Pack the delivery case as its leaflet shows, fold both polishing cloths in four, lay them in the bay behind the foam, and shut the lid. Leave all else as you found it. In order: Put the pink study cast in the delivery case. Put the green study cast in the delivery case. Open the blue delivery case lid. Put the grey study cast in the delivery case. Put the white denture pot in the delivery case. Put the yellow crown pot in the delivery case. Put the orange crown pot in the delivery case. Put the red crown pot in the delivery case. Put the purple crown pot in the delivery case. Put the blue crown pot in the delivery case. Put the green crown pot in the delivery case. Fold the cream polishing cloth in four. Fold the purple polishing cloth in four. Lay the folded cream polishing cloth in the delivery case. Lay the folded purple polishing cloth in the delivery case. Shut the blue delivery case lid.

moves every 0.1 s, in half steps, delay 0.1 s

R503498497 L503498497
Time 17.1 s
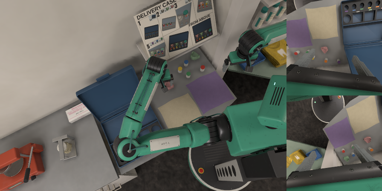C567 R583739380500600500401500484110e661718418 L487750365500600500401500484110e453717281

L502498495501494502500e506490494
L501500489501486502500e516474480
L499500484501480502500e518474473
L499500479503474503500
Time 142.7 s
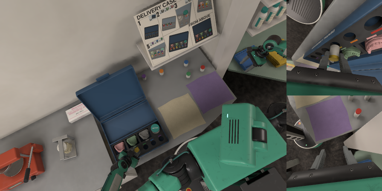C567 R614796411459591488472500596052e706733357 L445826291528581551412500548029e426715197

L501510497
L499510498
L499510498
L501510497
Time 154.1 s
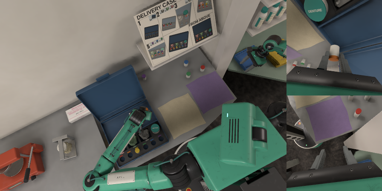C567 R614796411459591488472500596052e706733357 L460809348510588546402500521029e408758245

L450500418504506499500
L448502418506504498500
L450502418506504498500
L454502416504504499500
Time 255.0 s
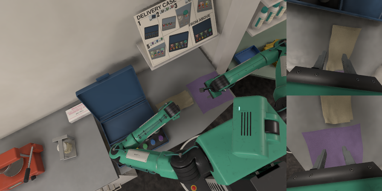C567 R562822383478597512457479588046e656756412 L506822354502596527457476587046e431784281

B500465499
B500480500
hold
hold
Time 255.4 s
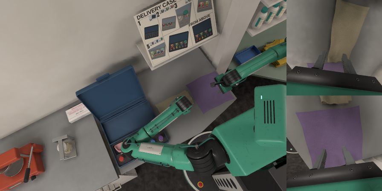C567 R574822388478597512457479588046e669757418 L519822360502596527457476587046e445784288

hold
hold
hold
hold
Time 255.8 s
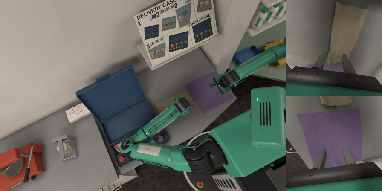C567 R573822388478597512457479588046e669757418 L518822359502596527457476587046e445784288

hold
hold
hold
hold
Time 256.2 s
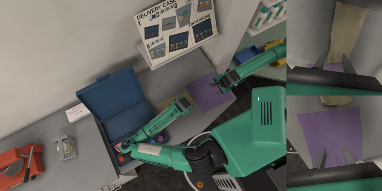C567 R573822388478597512457479588046e669757418 L518822359502596527457476587046e445784288

Le496488506
Le486470513
Le479456520
Le479452520
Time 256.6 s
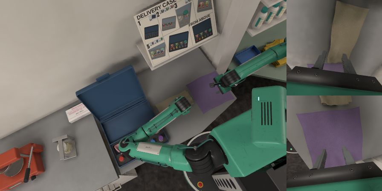C567 R573822388478597512457479588046e669757418 L518822359502596528457476587046e443781289

Le481450519
Le484450520
Le489462517
hold
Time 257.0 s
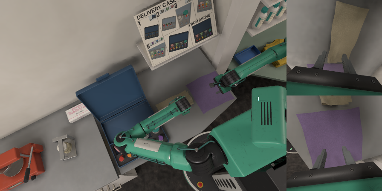C567 R573822388478597512457479588046e669757418 L518822359502596528457476587046e439768294

hold
R504498501 L500500500499492498500
R505500502497500499500 L497502503499484498500
R508500506 L496502506497476497500
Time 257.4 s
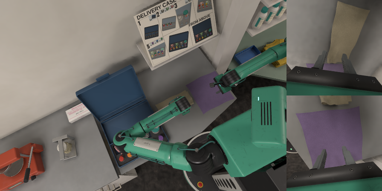C567 R574822388479597512457480588046e670756418 L517822360502596527453477585046e439768294

R509500507497500499500 L496504506496470495500
R511500507497500499500 L494504506497470497500
R511500507497500497500 L494502506497470497500
R511498507495500498500 L494502506496468495500
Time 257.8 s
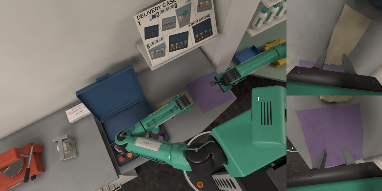C567 R576822390480597509456482588046e672756418 L516823361499597525435480574046e440771296

R509498507 L494504506496468495500
R509500507497500499500 L495504504497470497500
R511500507497500497500 L493502505497470497500
R511500507495500498500 L494502506496470495500
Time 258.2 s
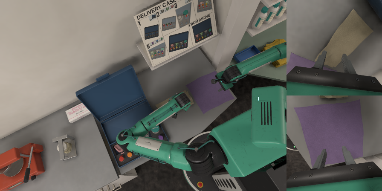C567 R577823392481598506456486589046e675755417 L515824363496598521419485556046e441773297

R511500507 L494504506496470495500
R511500507497500499500 L494504506499468496500
R509500507497500497500 L496504506497468497500e505506507
R509500507497500497500 L496502506497470497500
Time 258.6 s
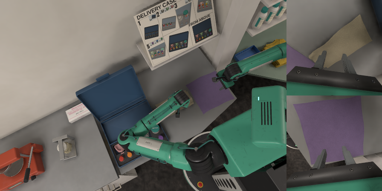C567 R580823394483599503456490589046e678753416 L513825365495598517406490532046e443776298

R510500505497500499500 L494504506497470497500
R510500505496500499500 L494504506496470495500
R508500506 L495502504496470495500
R509500507497500499500 L495504504497468497500
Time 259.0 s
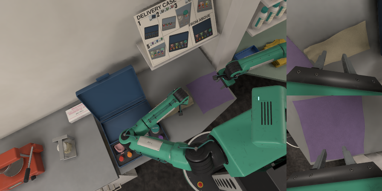C567 R582823396484599500456492589046e680753415 L512826367495599513401493512046e444778299

R511498507497500497500 L496504506499468496500
R511498507495500498500 L496504506498470494500
R508500506 L494504506496470495500
R508500506497500499500 L494502506497470497500
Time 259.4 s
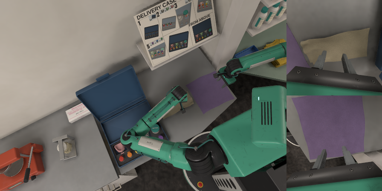C567 R584823398485599498456496590046e682752415 L510827368496599510401497488046e446780299

R511500507497500497500 L494502506497470497500
R511498507497500497500 L496504506496470495500
R508498506497500497500 L498504505496470495500
R506500504497500499500 L497502503499476496500e502502506
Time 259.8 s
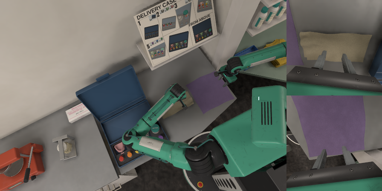C567 R586823400487599495456499590046e683751414 L509828370497600506406499465046e447783299

R505500502 L496500501499484498500e499498504
L498498501
L502498499500498500500
L501500497
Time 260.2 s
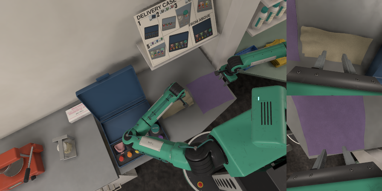C567 R587824400487599494456500590046e684751414 L509829371498600505410500456046e447783300

hold
L499500498500500500505
L499510498
L499522496
L498532494
